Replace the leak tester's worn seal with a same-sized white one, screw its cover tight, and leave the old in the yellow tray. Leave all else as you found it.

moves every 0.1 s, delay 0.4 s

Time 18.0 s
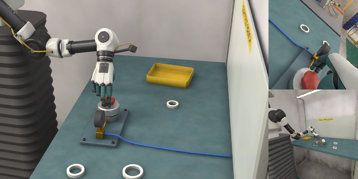C529 R477685567501600501481501402056t515511624i524582625m506582625r490540566l479539560e403650618

hold
hold
Rt500501500i500499500m501499500
Rt500512500i500488500m501488500
R500499501t500508500i500491500m500491500
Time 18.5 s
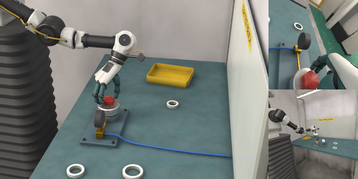C529 R477684567500600500428500431056t515511624i524582625m506582625r490540566l479539560e419634612

Rt500511499i499495499m500495499r500500499l500501499
Rt502524495i499490498m499491497r500500497l500500497
Rt504537488i498483496m499484494l501500497
Rt504538488i498482496m499483494r500500497l501500497
R499498501500488500500t503539487i498479495m500480493r500500497l501501497
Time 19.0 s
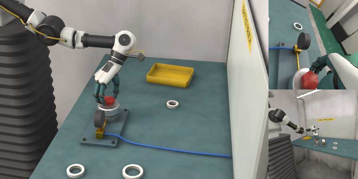C529 R476684567500600500428500431044t515516624i524576626m506576626r490540566l479539560e419633611

R499498501500469500500
R499498502499455500500r500500497l500500498
R499498502499447500500r500500497l500500498
R499498501500444500500
R499498501500443499500r500501498l500501498
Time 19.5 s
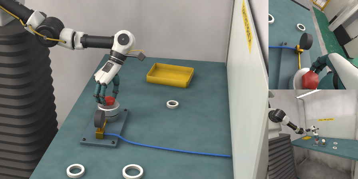C529 R477684567500600501436501423041t515519624i524576625m506576625r490540562l479540555e418635612

R499498501499443499500
R499498501499444499500
R499498501499444500500t504539486r499501499l500501499
R499498501500443500500
R499498501500443499500
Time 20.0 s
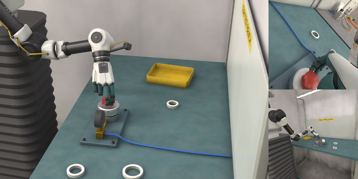C529 R476684567500600501526501403041t515519624i524575625m506576625r490540558l479540552e399654618

R499498501500443499500r500501499
R500498501500444499500
R500498501501443500500
R500498501501443500500
R500498501501443500500t505538487m499481494r500501499
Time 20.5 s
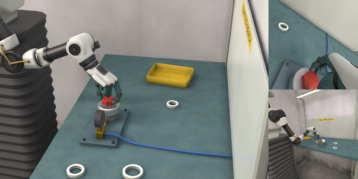C529 R476684567500600500595500470041t515519624i524575625m506576625r490541557l478541551e385660605

R500498501501445500500
R500498501501446500500
R500498501501450500500
R500498501501457500500t502537487i498481495m500482494
R499498501501466501500
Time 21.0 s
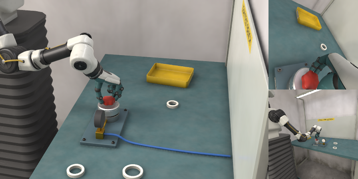C529 R476684567500600499569501572041t516519624i524575625m506575625r490543556l478541551e392648583

R499498502500470501500
R499498502500474501500
R499498502500484501500
hold
hold
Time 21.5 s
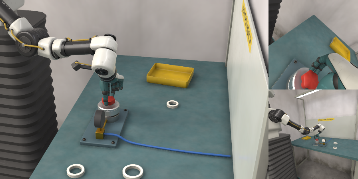C529 R477684566500600500510500599041t517519624i524575625m506575625r490543556l478541551e409634583

R499498501500500500500
Rt500537487
hold
hold
hold
R499498502500502501500t499519496i498490499m500490498
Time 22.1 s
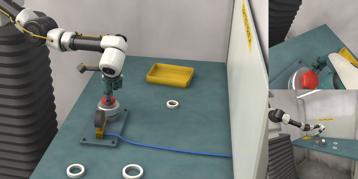C529 R477684566501600499491501600041t517520624i524576625m506576625r490543556l478541551e417624584

R498498503500503501500t500499500i500499500m500499500
R498498502501506501500t500498500i500502500m500502500
R499498502501510501500t501497500i500504500m500504500
R499499501500520500500t500492500i500509500m500508500r500499502l500499502
R498498502499530500500t499492500i499508500r500497503l500499504
R496498502500535500500t498495500i499502500m500502500r500498506l500499503
R497498502501543500500t499500500i499498500r500499504l501499505
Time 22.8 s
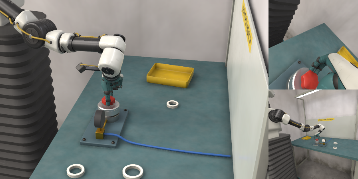C529 R477684567500600500495500600045t517517624i525577625m507577626r490543556l478541551e416626584

R498499501501550500500t499502500i500497500l501499504
R499499502500554500500r500500502l501499504
R500498503500554500500r500500502l500500502
R500498503500555500500t500501500r500500502
R500499502500555500500r500500502l500500501
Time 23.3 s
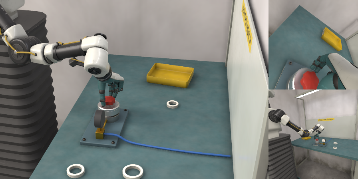C529 R476684567500600500547500588059t515509624i524583625m507583626r490540561l478540555e399643582

R500499502499556500500r500500502
R500499501499556500500r500500502
R500499501499555500500
R500499501499555501500
R501499502499555502500
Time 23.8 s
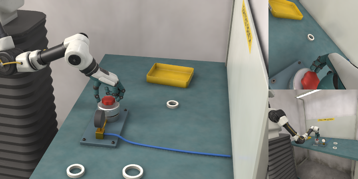C529 R476684567500600501599500511056t515511624i524582625m507582626r490540564l478539559e383658592

R501499502499555502500
R501499502499555501500
R500498501499556501500
R500498501499555501500
R500497501499555502500
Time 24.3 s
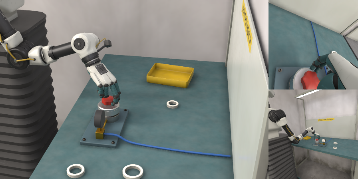C529 R476684567501600501564501423055t515512624i524582625m507582626r490540566l478539560e389659614

R500497502500553502500
R500496501500550501500
R499497501500536501500
R498497501500517501500
hold
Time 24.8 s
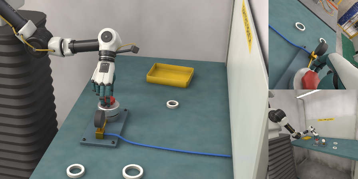C529 R477685567501600500471501404055t515512624i524582625m507582626r490540566l478539560e408647617

R498497501500500500500
Rt500501500i500499500m500498500
Rt500512500i500488500m500488500
hold
Rt500506499i500497499m500497499
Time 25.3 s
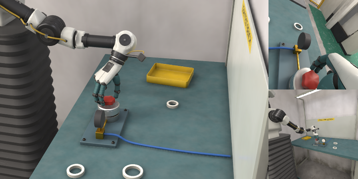C529 R477684567500600500428500431055t515512624i524582625m507582626r490540566l478539560e419633612

Rt501518496i499493498m499493497r500500498l500500498
R500499502t503532490i498486496m499486494r500500497l501500497
Rt504538487i498482496m499482494
R499498501500488500500t504536488i498481496r500500497l501501497
R499498501500469499500t504537487i498478495m500480493r500500497
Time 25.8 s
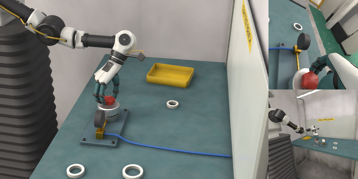C529 R476684567500600500428500431044t515517625i524576626m507576626r490540566l478539560e419633612

R499498501500454499500l500500498
R499498501500447499500r500500497l500500498
R499498502499445500500
R499498502499444500500t504538486i498479495r500501497l500501498
R499498501499444500500
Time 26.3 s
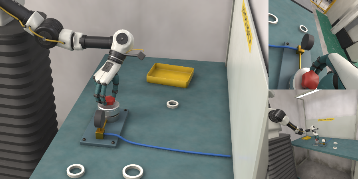C529 R477684567500600501442500418041t515520624i524576625m505576625r490540561l479540556e415639614

R499498501500443499500
R499498501500443499500r499501499l500501498
R500498501500443500500
R500498501499443500500
R500498501500444500500m500481494r500501499
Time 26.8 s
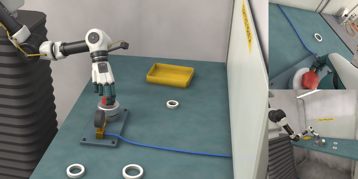C529 R476684567500600500535500406041t515520624i524576625m506575625r490541558l479541553e395656618

R500498501500443500500
R500498501501443500500
R500498502501444500500
R500498502501444500500t504537487i497480495r500501500
R500498502501444500500
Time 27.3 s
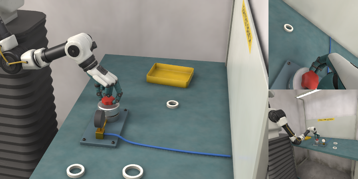C529 R476684567500600499598500480041t515520624i524576625m506575625r490542557l478542551e383660600

R500498501501446500500
R499498501501450500500t503537488i498481496m500483495
R499498502500457500500
R499498502500465500500
R499498502500470500500
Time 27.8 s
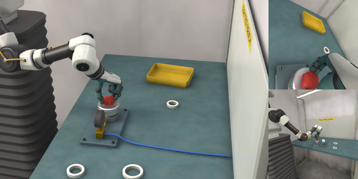C529 R476684567500600499569501572041t515519624i524575625m506575625r490543556l478542551e392648582

R499498502500475500500t502535489
R499498502499486500500t502534489
R498498502499495500500i497482496
Rt502534489m499484495
hold
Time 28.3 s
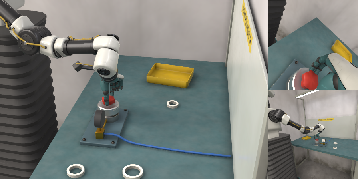C529 R477684567500600500504500600041t516519624i524576625m507575625r490543556l478542551e413630583

hold
hold
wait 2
R498498502500501500500t501522495i499489498m500490497
R498498502500503500500t500504500i500498500m500498500
R498498502500506500500t500498500i500502500m500502500
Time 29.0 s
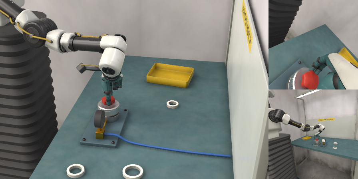C529 R477684567500600500491500600041t515519624i523576625m506575625r490543556l478542551e416625584

R498498501500511500500t501497500i500504500m500504500
R499499501500521500500t501492499i500508500m500508500r500499501l500499501
R498499501500530500500m500506500r500500503
R498498502500536500500t500495500i500502500m500503500r500499504l501498505
R498498501500544500500t500500501r500499503l501499504
R499499502500551500500r500497504
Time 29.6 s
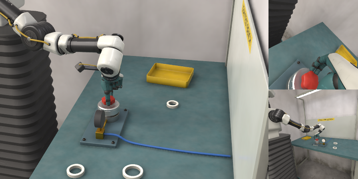C529 R476684567500600500500500600046t514516624i523577625m506577626r490543556l478542551e413629584

R498499502500555500500t500502500r500498504l500500502
R499499503500555499500
R500499502500555499500r500500502l500500502
R500499502500555500500r500500502l500500502
R500499502500555500500
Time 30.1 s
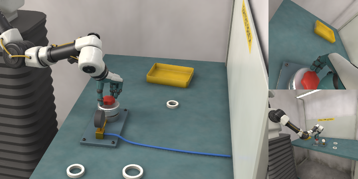C529 R476684567499600499564501576057t515510625i524582625m506582626r490541561l479540555e394647582

R500499502499555500500r500500502l500500502
R500499501499555500500
R501499501499555501500
R501499501499555501500
R501499502499555501500
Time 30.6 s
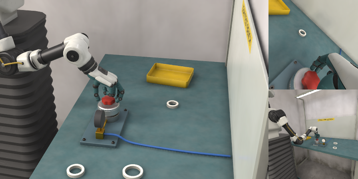C529 R476684567500600501599500489056t515511624i524582625m506582626r490540565l478540558e382660598

R500499502499555501500
R500498502500555502500
R500498501500555502500
R501498501500555502500
R500498501500553501500
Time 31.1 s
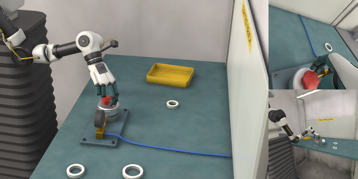C529 R476684567501600501546500411056t515511624i524582625m506582626r490540566l478540559e392658617

R499497501499550501500
R498496501499535501500
R498496501500515501500
hold
R498498501500500500500
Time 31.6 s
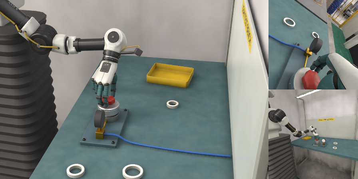C529 R477685567501600501453501412056t515511624i524582625m506582626r490540566l478540559e412642615

hold
Rt500504500i500496500m501496500
R500498501t500512500i500488500m501488500
Rt500503500i500499500m500498500
Rt501514498i500494499m500494498r500501498l501500499
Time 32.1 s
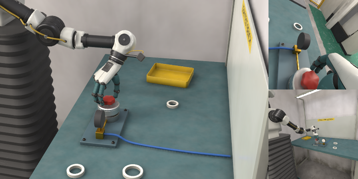C529 R476684567500600500428500431056t515511624i524582625m506582626r490540566l478540559e419634612

Rt502527493i499488497m499489495r500500497l501500497
Rt503539488i498481496m499482494
R499498501500499500500t503537488r500500497
R499498501500484500500t503538487i498479495m500480494r500500497l500500498
R499498501500464500500r500500497l501500498
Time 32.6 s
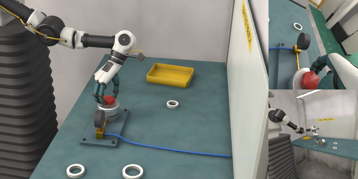C529 R476684567500600500428500431044t515518624i524577625m506577625r490540565l479540559e419634612

R499498502500450499500r500500497l501501498
R499498502500445499500r500500497l500501498
R499498501499444500500
R500498501499444500500t504538486r500501498l500500498
R500498502500443500500
